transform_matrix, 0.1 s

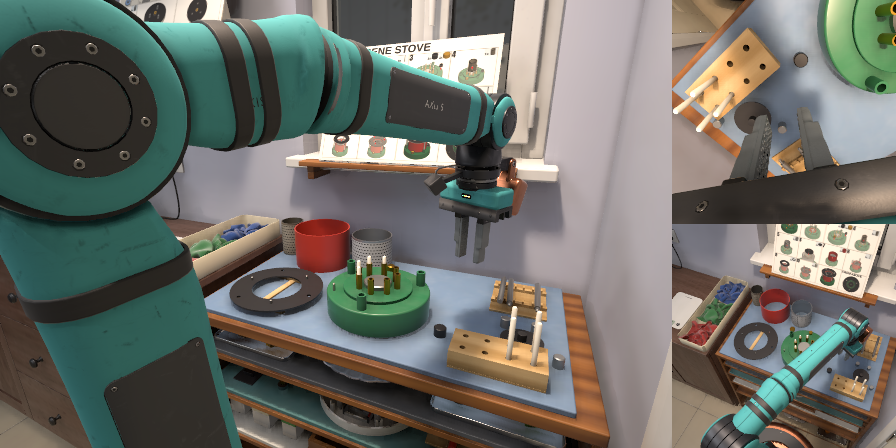R 539 -55 190, 1 1 -100, 26 97 1, 26. Camera -87 -268 449, 73 61 -31, 63 -78 -3
matrix: -0.967 0.255 0.007 0.539 0.255 0.967 0.008 -0.055 -0.005 0.009 -1.000 0.190; gripper: 0.026

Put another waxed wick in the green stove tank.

matrix: -0.960 0.281 0.004 0.526 0.281 0.960 -0.001 -0.115 -0.004 0.000 -1.000 0.181
